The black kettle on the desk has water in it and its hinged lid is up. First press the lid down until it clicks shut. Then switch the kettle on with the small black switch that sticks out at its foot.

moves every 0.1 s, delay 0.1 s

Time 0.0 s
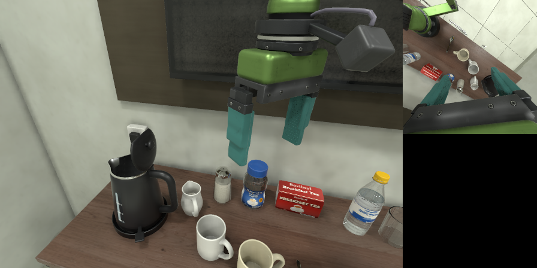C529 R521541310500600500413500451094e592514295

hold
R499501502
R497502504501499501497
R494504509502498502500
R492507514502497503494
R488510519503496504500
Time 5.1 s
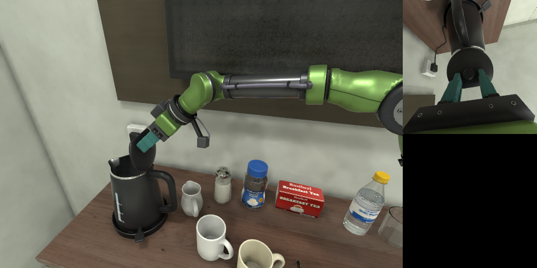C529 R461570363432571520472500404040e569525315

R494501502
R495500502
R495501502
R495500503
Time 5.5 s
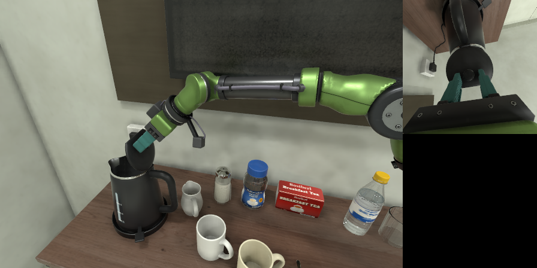C529 R459571364432571520472500404040e566527316

R495501502
R495502502
R495502501
R494501501
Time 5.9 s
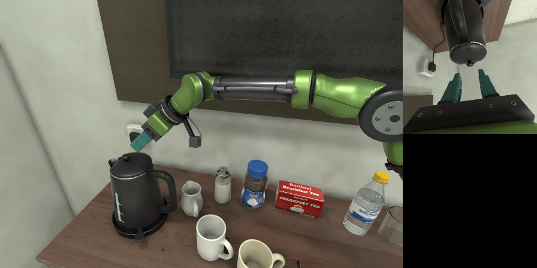C529 R456571365432571520472500404040e564528317

R494501501
R495503501
R495502501
R495502502
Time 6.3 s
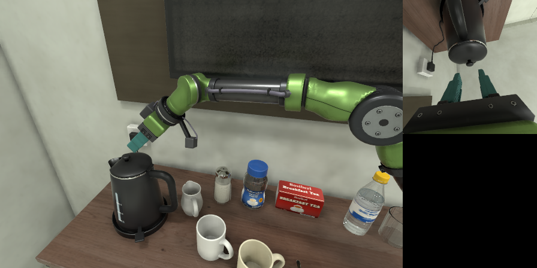C529 R454572365432571520472500404040e562530318

R495503502
R495503502
R496503501
R496503502
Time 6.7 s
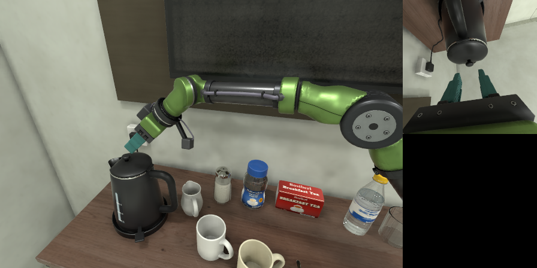C529 R452573366432571520472500404040e560532319

R495503502
R495504501
R495504501
R496504501
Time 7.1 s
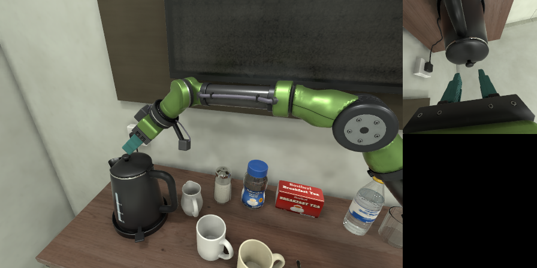C529 R450575366432571520472500404040e558534319

R497503501
R497503501
R497503501
R497503501
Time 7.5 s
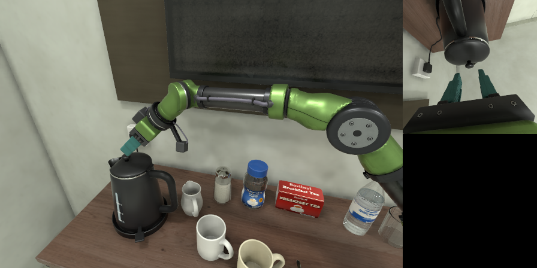C529 R449576367432571520472500404040e557535320

R497503501
R497504500
R496503500
R496503501
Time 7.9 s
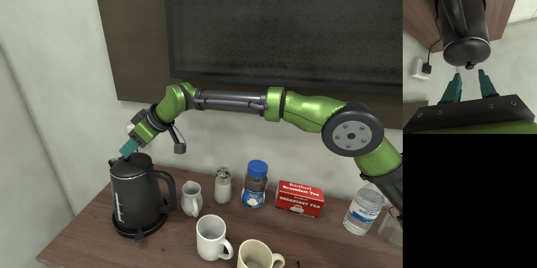C529 R447578367432571520472500404040e556537320

R497504501
R497505501
R497504501
R497504501
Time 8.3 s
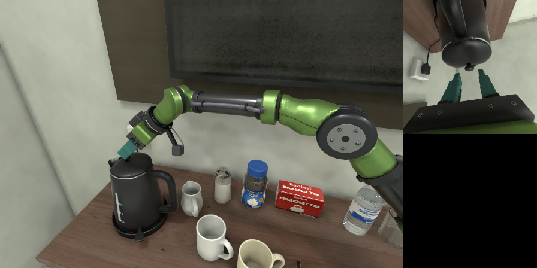C529 R446579368432571520472500404040e554538321

R498503501
R498503501
R498504501
R497504500
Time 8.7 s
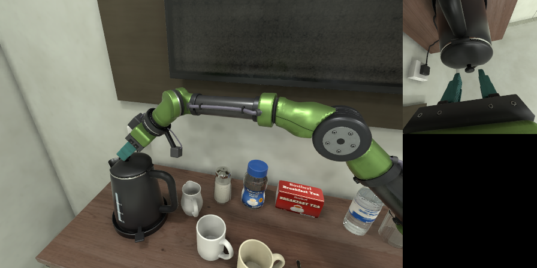C529 R445581368432571520472500404040e553540321

R497504500
R498504501
R498504501
R498504500
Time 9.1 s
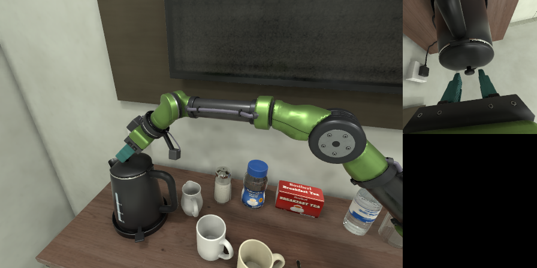C529 R444583368432571520472500404040e552541322

R498505500
R498504500
hold
hold
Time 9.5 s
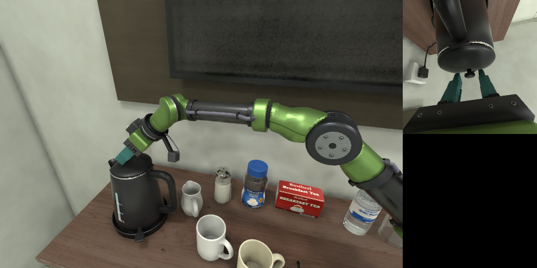C529 R443584368432571520472500404040e551542322

hold
R500500501
R500502500
R500503500
R500503500
R500503500
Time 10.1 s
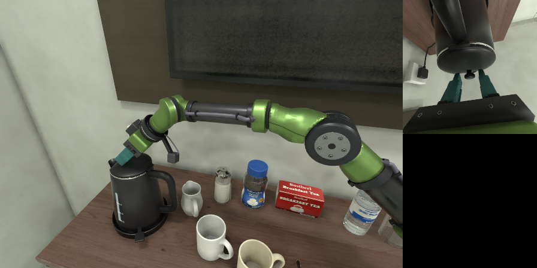C529 R443585368432571520472500404040e551542322

R500503500
R500503500
R501503500
R501502500
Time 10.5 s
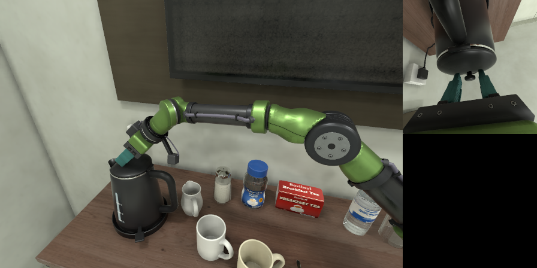C529 R443586368432570520472500404040e551542322

R500503500
R499504500
hold
R500505499
R500506499
hold
R500500500
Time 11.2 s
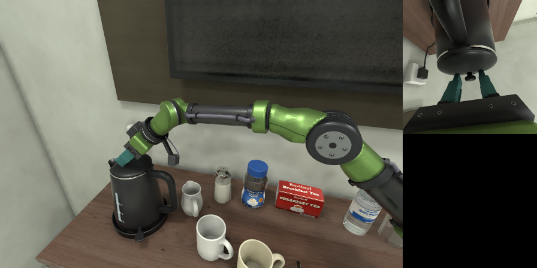C529 R443586369431570520472500404040e552542322

hold
hold
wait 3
R501499499
R501498499500501499500
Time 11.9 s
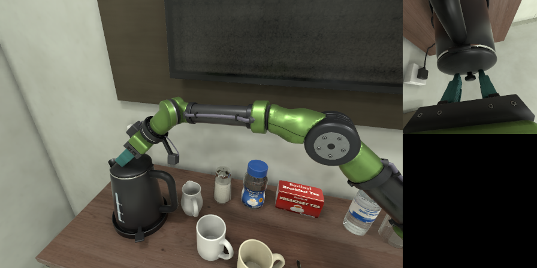C529 R443586369432571520472500404040e551542322

R501495500499502499500
R502492499499503499500
R503490499499504499500
R503488497499505499500
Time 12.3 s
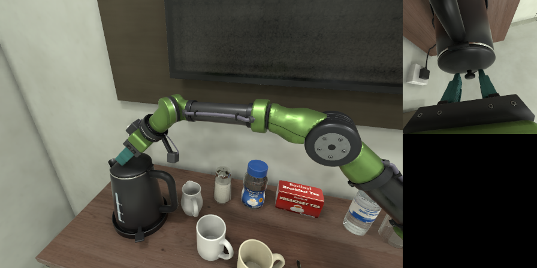C529 R443584368433572521470500405040e551542321

R504487495499506499500
R504486492498507498500
R504486489498507498500
R504486487498508498494
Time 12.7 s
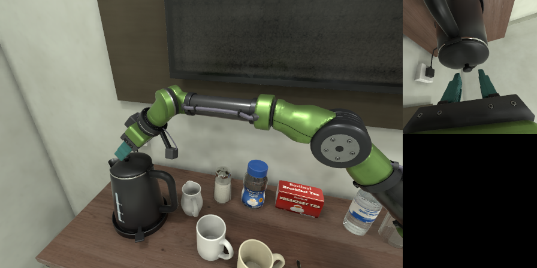C529 R445580367436573524463499407040e551540317

R504488485498509497500
R505489483498509497489
R506492481497509498500
R507495479497510498483
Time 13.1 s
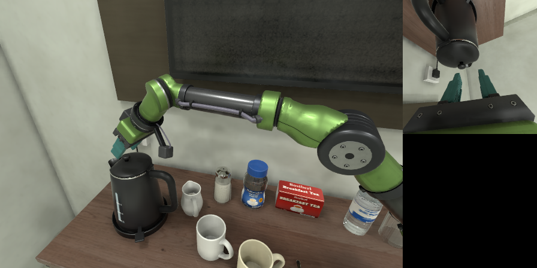C529 R447574360443576530450497413040e550538311

R507500478497510497500
R506502478497510497494
R505508479497511496500
R505512480497511496494
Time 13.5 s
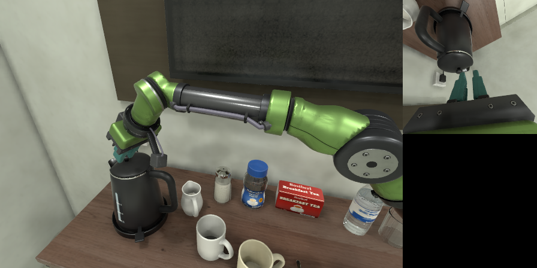C529 R449573352449579534440495420018e551535304

R505517482497511497500
R505521484498511497497e498501491
R504525486497511497500e496504497
R503528490497510497494e494506501
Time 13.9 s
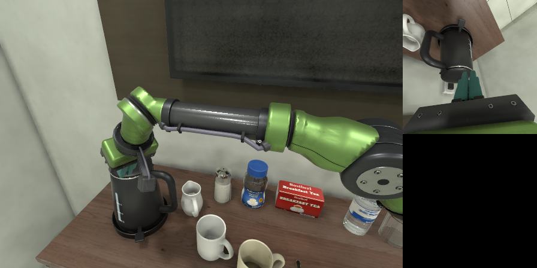C529 R452580343460583539426496433006e549536298

R503531493497510497500e493508504
R503533495497510497500e492510503
R503534497498510497500
R502535499498509497500
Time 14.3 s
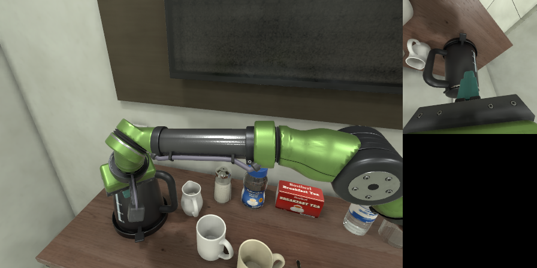C529 R453592339470586540416496445000e546539299

R502535501498508498500
R501533501497508498500
R501531501498508498500
R501528502498507498500
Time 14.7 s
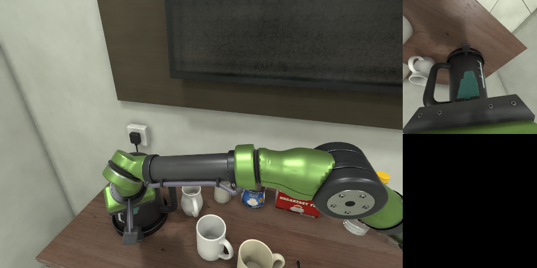C529 R454607339479589541410498457000e541545299

R500525501498506498500
R500522502499505499500
R500519501499504499500
R500515501499503499500
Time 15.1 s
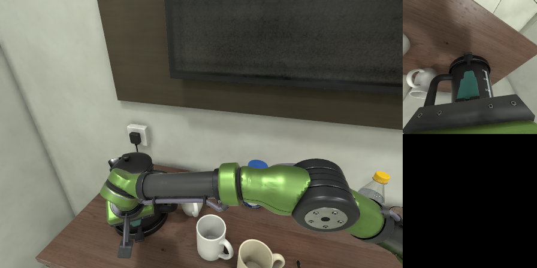C529 R454617340485590540406500465000e537552299

R500510501499503499500
R500506501
hold
R500501500
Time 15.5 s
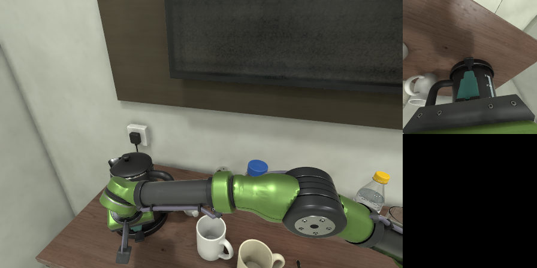C529 R454623341488591540405501470000e536556300

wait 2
R500501500
R500503501
R500505501
R500506501
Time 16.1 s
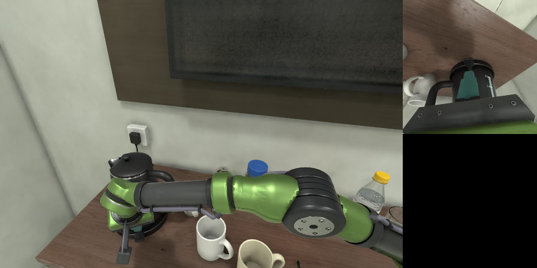C529 R454624341488591540405501469000e535556300

R499506501
R500506501
R500505501
R500505501
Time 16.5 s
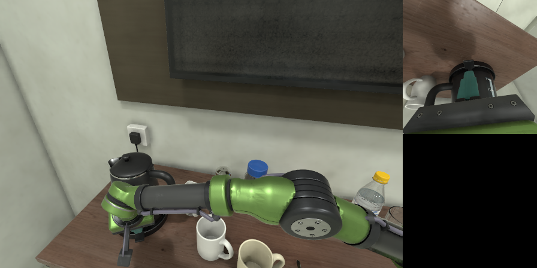C529 R454626341488591540405501469000e535557300

R499505502
R499506502
R500506502
R500506501
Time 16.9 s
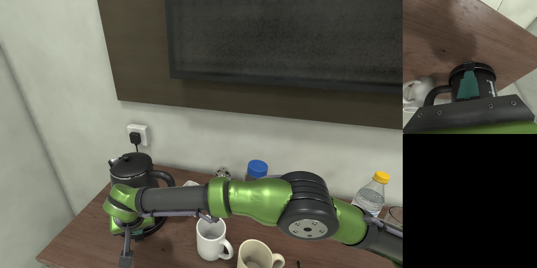C529 R454629342488591540405501469000e534558301

R500505501
R500505501
R500504501
R500504500
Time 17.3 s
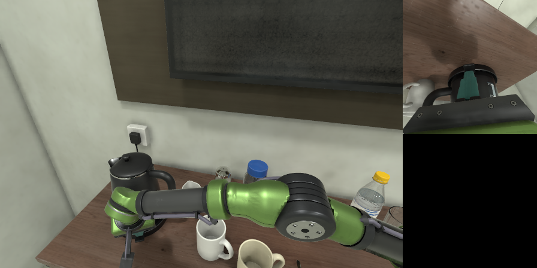C529 R454631342488591540405501469000e534559301

R500503499
R501503499
R500503500
R499502500
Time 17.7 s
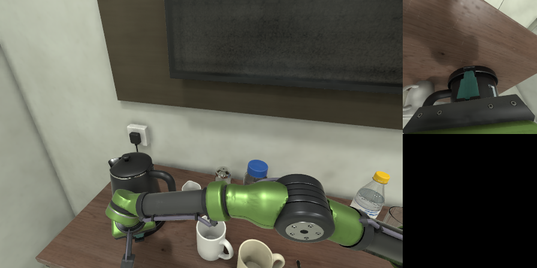C529 R454632342488591540405501469000e534559301

R500502500
R500503500
R500504500
R500503500
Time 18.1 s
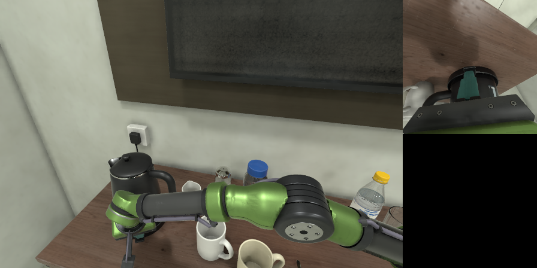C529 R454633342488591540405501469000e534560301

R500503500
R500503501
hold
R500502500
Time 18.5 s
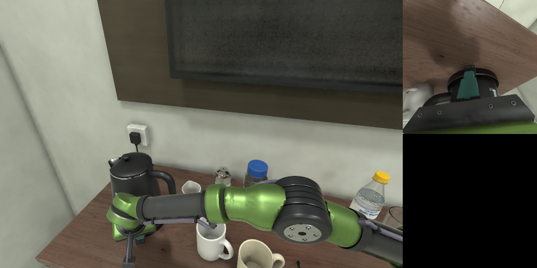C529 R454635342488591540405501469000e533561301

R500502500
R500502500
R500502501
R500503500
R500504500
R500505500
R500500500
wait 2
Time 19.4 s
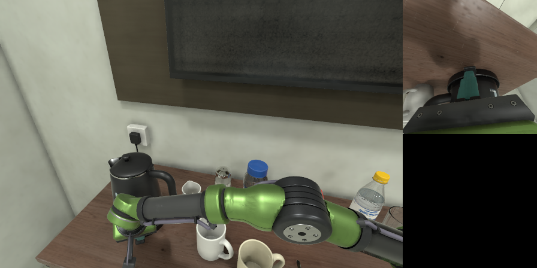C529 R454635342488591540405501469000e533561301

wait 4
R500498500
R500495499
R501491498499499500500
R502488497499498500500
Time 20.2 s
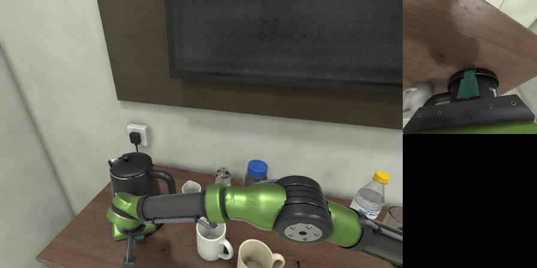C529 R454634342488591540405501469000e534560301

R503485495498498499500
R504482493498497499516
R506479493498497499500
R507477492498497499531
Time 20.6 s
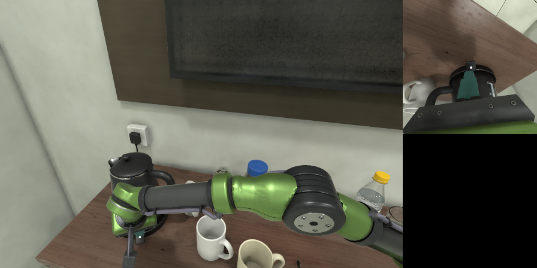C529 R456627340487592537406500466000e536555301

R509475490497497499500
R512473489497496499533
R514472489497496499500
R515472490497496498520
